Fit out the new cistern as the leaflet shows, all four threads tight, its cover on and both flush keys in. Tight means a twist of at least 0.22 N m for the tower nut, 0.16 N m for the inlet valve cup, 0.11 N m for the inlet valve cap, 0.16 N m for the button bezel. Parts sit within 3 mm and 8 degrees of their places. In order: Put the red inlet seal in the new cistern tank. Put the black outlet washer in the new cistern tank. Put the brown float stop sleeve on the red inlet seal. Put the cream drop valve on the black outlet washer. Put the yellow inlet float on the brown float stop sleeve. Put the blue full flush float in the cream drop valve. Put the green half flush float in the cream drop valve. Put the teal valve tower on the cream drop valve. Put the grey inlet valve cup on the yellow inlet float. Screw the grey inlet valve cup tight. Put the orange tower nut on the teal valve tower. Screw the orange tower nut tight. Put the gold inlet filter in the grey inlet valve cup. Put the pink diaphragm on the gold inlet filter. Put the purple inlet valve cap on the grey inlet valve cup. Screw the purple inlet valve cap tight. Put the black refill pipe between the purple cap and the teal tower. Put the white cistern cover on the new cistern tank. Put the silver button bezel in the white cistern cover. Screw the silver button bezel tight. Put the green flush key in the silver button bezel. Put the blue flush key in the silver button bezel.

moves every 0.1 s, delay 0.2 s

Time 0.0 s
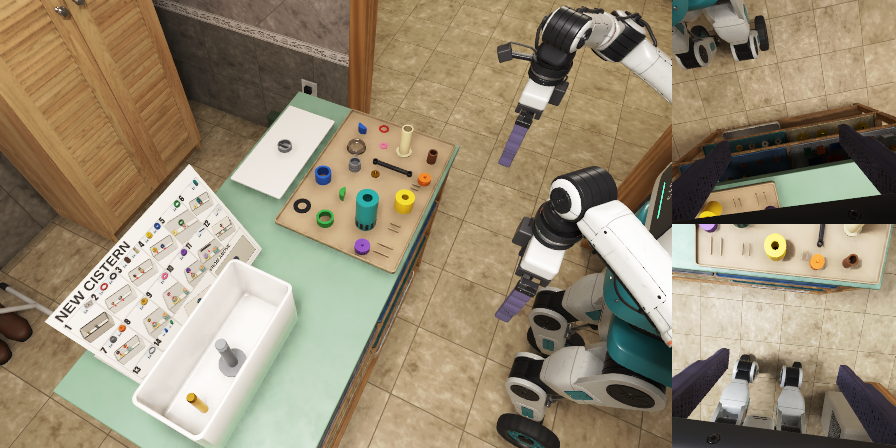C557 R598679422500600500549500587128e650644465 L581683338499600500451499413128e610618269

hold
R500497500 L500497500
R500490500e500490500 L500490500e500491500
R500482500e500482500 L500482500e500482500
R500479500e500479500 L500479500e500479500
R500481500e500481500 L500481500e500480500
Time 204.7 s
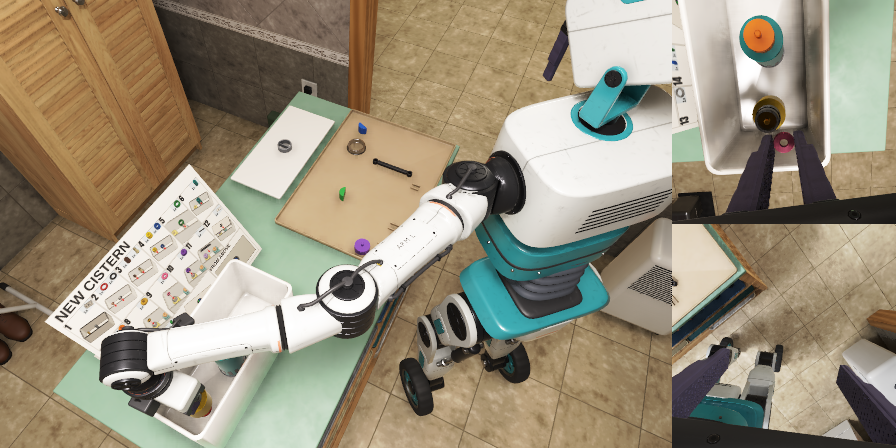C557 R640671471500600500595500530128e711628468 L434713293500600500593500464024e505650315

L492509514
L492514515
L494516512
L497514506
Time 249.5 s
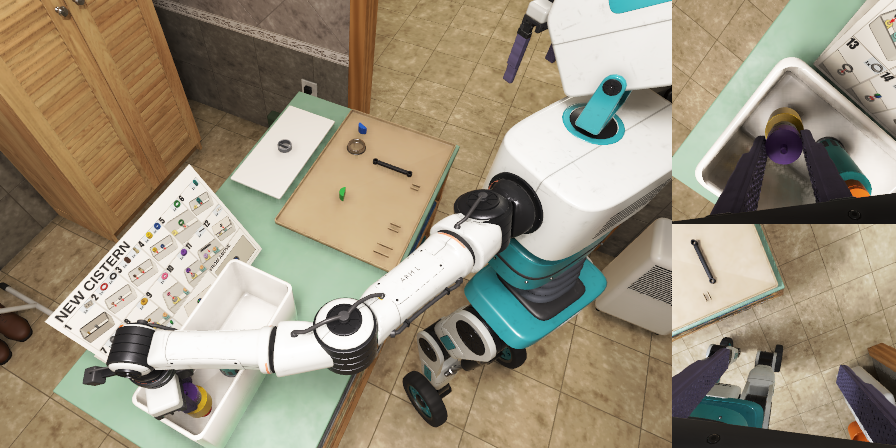C557 R615671473500600500584500554128e684628489 L430724299501600500483500598041e504652304

L499500500501553500500
L499500500501553500500e500503500
L499500500501553500500
L499500501501553500500
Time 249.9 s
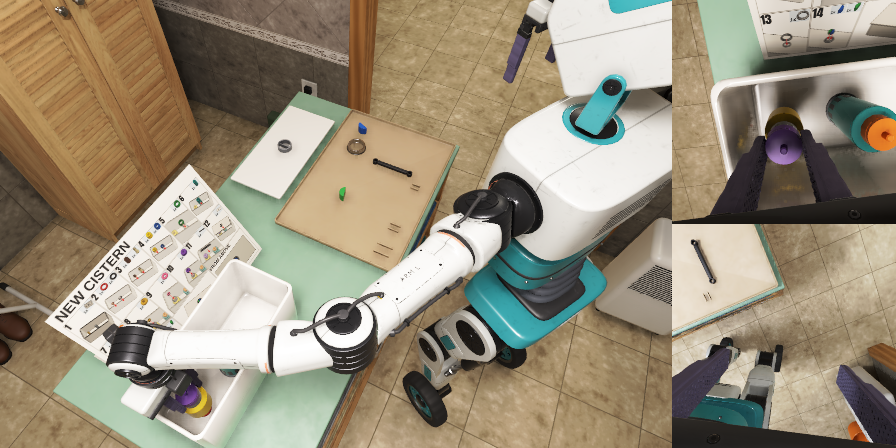C557 R615671473500600500584500554128e684628489 L430724299500600500560500580041e505653303

L499500501501553500500
L499500501501553500500
L499500500501553500500
L499500500500553500500e498504500
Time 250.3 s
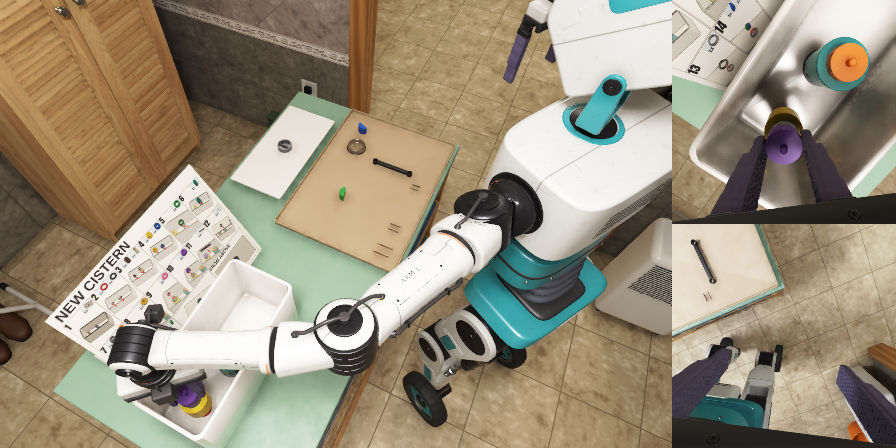C557 R615671473500600500584500554128e684628489 L430724299500600500599500511041e505652303

L499500500500548500500
L499500501500539499500
L499500500500531499500
L499500500500524500500
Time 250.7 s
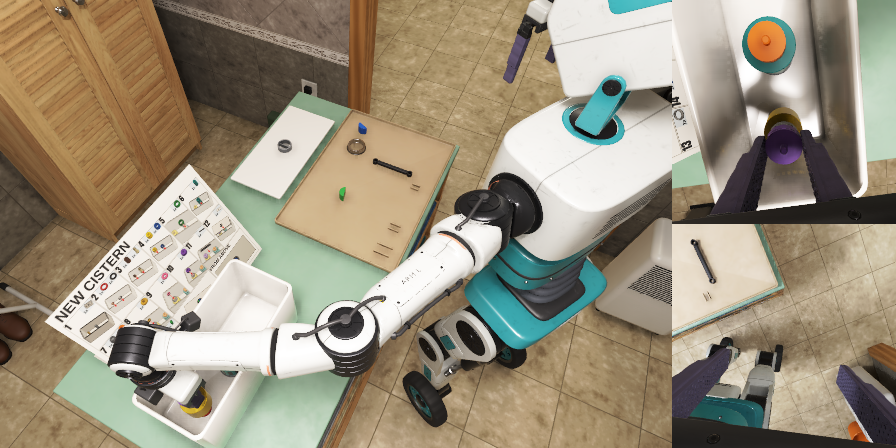C557 R615671473500600500584500554128e684628489 L430724299500600500583500444041e505653303

L500500501500516500500
hold
hold
hold
